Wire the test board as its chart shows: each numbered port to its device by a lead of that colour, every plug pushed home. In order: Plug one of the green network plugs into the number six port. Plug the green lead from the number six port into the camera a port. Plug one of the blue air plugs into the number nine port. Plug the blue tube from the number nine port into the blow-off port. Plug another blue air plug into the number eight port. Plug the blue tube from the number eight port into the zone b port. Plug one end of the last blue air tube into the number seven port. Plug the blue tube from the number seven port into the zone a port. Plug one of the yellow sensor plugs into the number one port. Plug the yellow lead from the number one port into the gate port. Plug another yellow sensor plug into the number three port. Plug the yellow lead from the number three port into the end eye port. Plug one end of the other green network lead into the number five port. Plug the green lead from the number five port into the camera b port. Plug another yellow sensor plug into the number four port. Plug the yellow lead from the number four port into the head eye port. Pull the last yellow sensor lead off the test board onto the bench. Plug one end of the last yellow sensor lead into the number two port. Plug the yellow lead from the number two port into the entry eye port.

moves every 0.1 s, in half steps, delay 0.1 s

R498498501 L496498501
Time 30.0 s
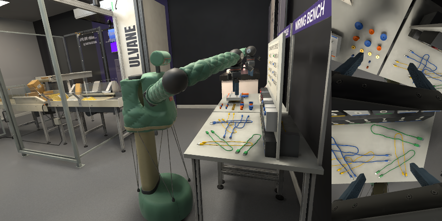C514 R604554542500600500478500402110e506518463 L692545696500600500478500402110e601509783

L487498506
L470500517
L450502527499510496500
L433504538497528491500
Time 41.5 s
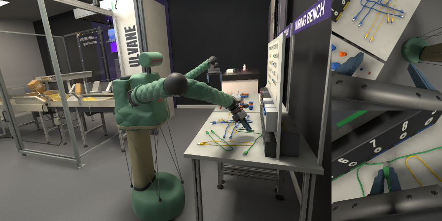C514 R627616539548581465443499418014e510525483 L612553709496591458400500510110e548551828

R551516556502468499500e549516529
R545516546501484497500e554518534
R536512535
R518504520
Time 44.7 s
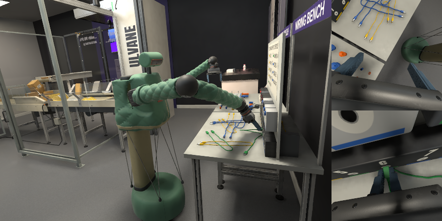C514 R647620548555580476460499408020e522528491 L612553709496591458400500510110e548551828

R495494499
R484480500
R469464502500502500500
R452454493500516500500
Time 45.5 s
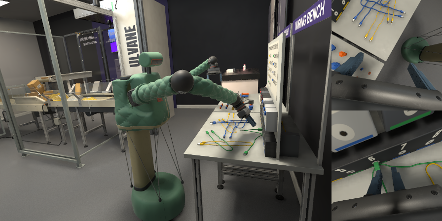C514 R633610543548580463439500421024e514521487 L612553709496591458400500510110e548551828

R433480432501560502500
R435488431501558502500
R439490429500558500500
R441496430500558500500e492504493
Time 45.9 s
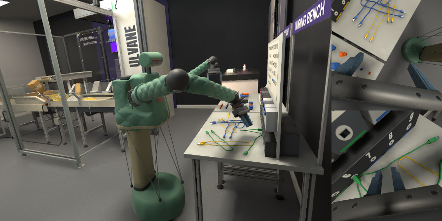C514 R621607531531581450415500448024e510520485 L612553709496591458400500510110e548551828

R441498430501558502500e492504493
R442502427501558502500
R447504427500558500500
R453508423500558500500
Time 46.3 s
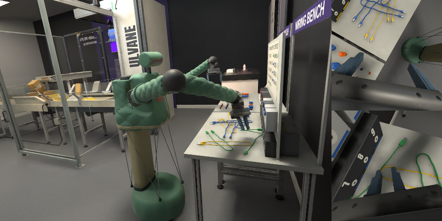C514 R610607517509581442401500485024e505520482 L612553709496591458400500510110e548551828

R462510425500558500500
R466516425501558502500
R469520426500556500500
R475522432500552500500e505528497
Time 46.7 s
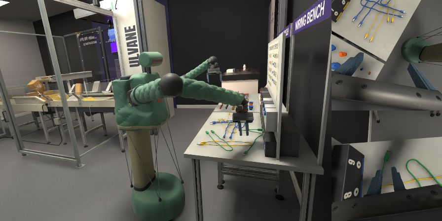C514 R601610499481582445405500532024e501526478 L612553709496591458400500510110e548551829

R480524440500546500500e510522501
R489526456500530500500
R493524467500516500500
R496514484
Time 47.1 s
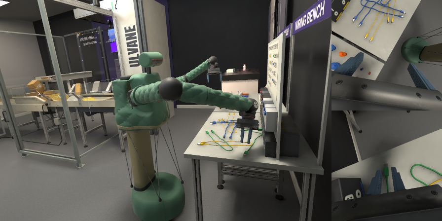C514 R598615489468582452417500556024e501529477 L612553709496591458400500510110e548551829

R496504493
hold
hold
R500522500499510498500
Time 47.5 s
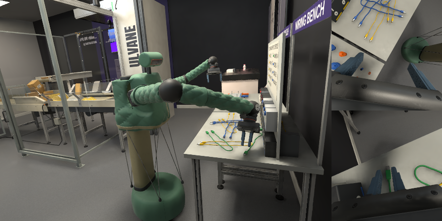C514 R598617487467582453418500558024e501530477 L612553709496591458400500510110e548551829

R501546502499518498500
R501548502500514500500
R500534500
R497518499
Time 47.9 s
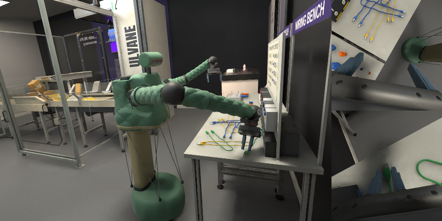C514 R598625487463582456423500564024e504535478 L613553709496591458400500510110e548551828

R496510500
hold
hold
R499498498500500500476
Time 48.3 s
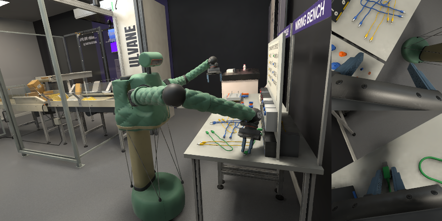C514 R598628487463582456424500565024e505537478 L612553709496591458400500510110e548551829

hold
hold
hold
hold
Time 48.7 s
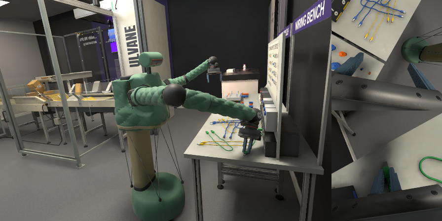C514 R598628487463582456424500565014e505537478 L613553709496591458400500510110e548551829

hold
R497498499
R496494500
R492478507
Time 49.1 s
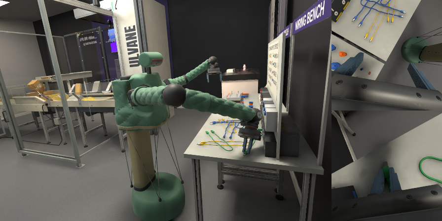C514 R598628487463582456424500565014e505536478 L612553709496591458400500510110e548551829

R490456515500496500500
R493442525500482500500
R497438532500466500500
R506442538500452500500
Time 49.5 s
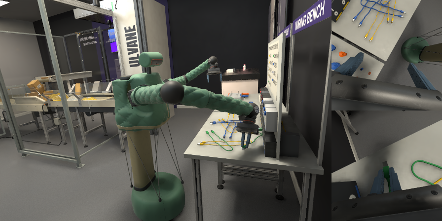C514 R597619491467582453418500558014e503533477 L612553709496591458400500510110e548551829

R514446540500444500500e500462507
R519452545500442500500
R522454547500440500500
R527456547502440499500
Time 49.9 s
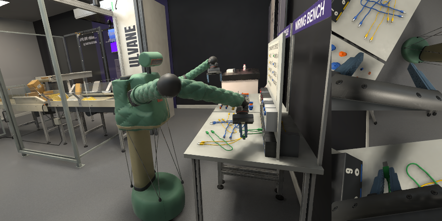C514 R601609500488581443402500521014e500524478 L612553709496591458400500510110e548551829

R532456544502440499500
R539454544500440500500
R542454545500440500500e502478508
R545454546502440499500e502478508
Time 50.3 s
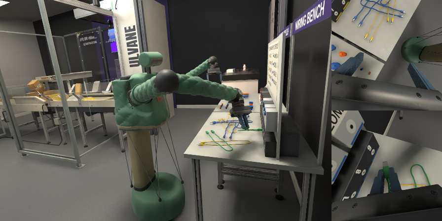C514 R608600510512582443402500478014e497519478 L612553709496591458400500510110e548551828

R546454545502440499500
R546454548502438499500
R542456550500438500500
R534460552502442499500
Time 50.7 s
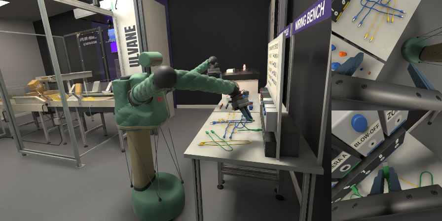C514 R618591520535582454421500439014e496515478 L612553709496591458400500510110e548551828

R529466555502442499500
R520480551502444499500e496502498
R517496541500450500500
R523510519500470500500
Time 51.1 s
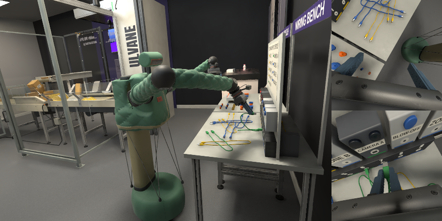C514 R624585531550582472452500412014e493514478 L612553709496591458400500510110e548551828

R531516498
R524512493
hold
hold
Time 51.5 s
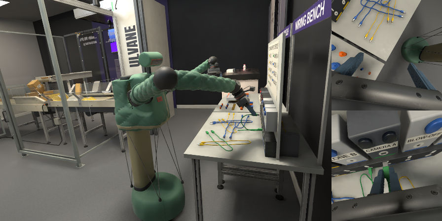C514 R630588532552582477460500408014e496516478 L613553709496591458400500510110e548551828

hold
hold
hold
R496498498
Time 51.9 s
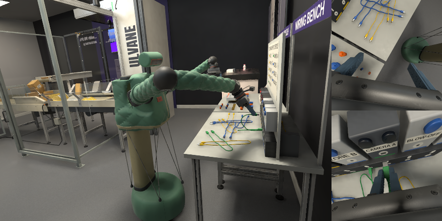C514 R630588532553582477460500408014e496516478 L612553709496591458400500510110e548551829

hold
hold
hold
R509496495
R517496490
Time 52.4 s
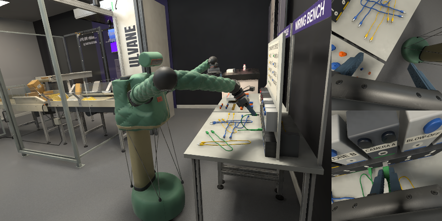C514 R630588531552582477460500408014e496516478 L612553709496591458400500510110e548551828

R519498489
R517498490
R512498493
R509496495
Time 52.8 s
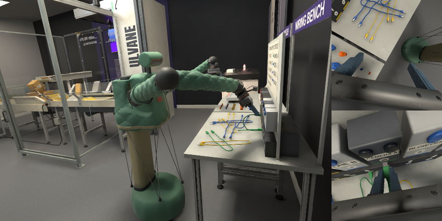C514 R634588529552582477460500408014e498517479 L613553709496591458400500510110e548551828

R510496494
R512496493
R511498491
R513498490
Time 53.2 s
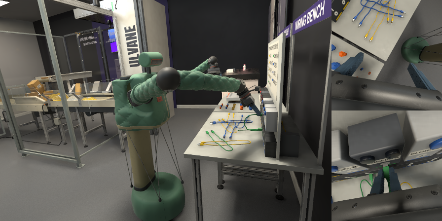C514 R637588529552582477460500408014e500517480 L612553709496591458400500510110e548551828

R513500490500500496500
R516500491
R511500491
R508500493499500498500
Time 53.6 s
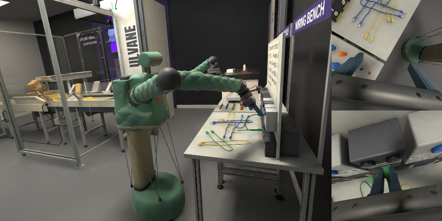C514 R638588528553582477460500408014e500518480 L612553709496591458400500510110e548551828

R502498496499500498500e511498507
R495498499500500500500
hold
hold
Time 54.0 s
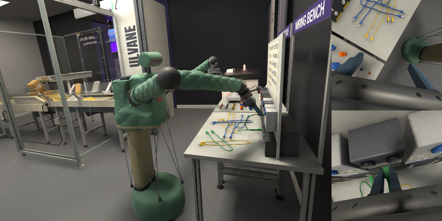C514 R638588528552582477460500408014e500517480 L613553709496591458400500510110e548551828

R496496500
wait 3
R494496501
hold
hold
R494496501501500502510
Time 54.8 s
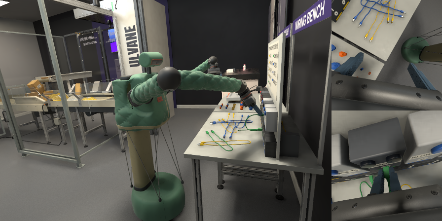C514 R638588528553582477460500408014e500517480 L613553709496591458400500510110e548551828

hold
hold
hold
R489490502
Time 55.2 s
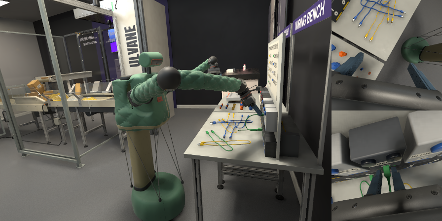C514 R637588528552582477460500408024e500516480 L612553709496591458400500510110e548551829

R476476507499500498500
R461466513499508498500
R448464518500526500500
R439470521500542500500
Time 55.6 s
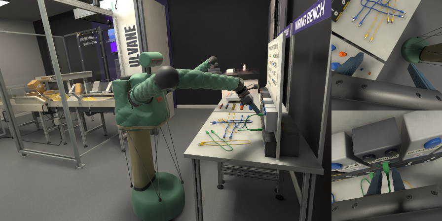C514 R632583530552582475456500410024e497513480 L612553709496591458400500510110e548551829

R433480524500552500500e522470522
R432492523500556500500e528472525
R428504523500560500500e533480525
R430520522500560500500e540492525
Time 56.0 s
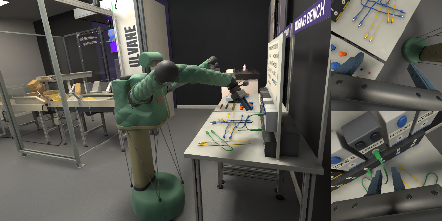C514 R621580535542582460431500428024e498508482 L612553710496591458400500510110e548551828

R434532522500560500500e548500528
R441544518501560502500
R447554516499562503500
R457558513498560501500
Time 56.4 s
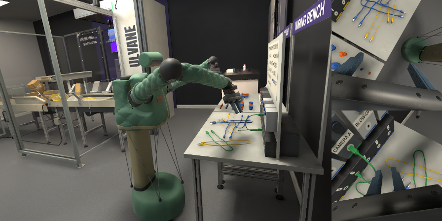C514 R607587539522582447407501463024e505507486 L612553709496591458400500510110e548551828

R461562513500558500500
R467564510500560500500
R470566508500560500500e551544521
R476566507500556500500e549546521
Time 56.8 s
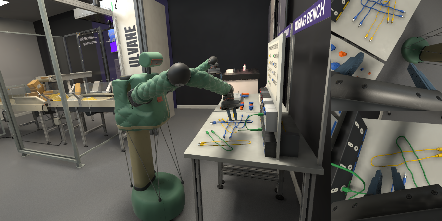C514 R600600542497582443400500505024e515514490 L613553709496591458400500510110e548551828

R481562506500552500500e541548516
R484552504500542500500
R489544502500526500500
R494530501500512500500
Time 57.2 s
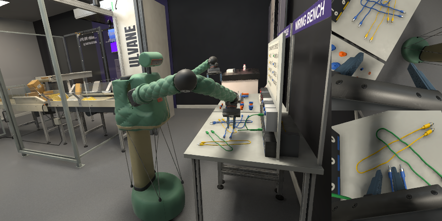C514 R596613543477582447409500541024e521523492 L613553709496591458400500510110e548551828

hold
hold
R497496499502500499500
hold
